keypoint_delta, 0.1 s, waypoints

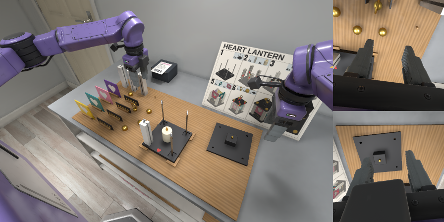R 284 389 284, 0 100 0, -38 0 -92, 55. L -130 398 564, 0 100 -1, 54 1 84, 48. Base. Camera 580, -4 73 69, 100 5 0

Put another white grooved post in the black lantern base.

R500500500500501500502500499 L484507586500500501500501501 B500500500
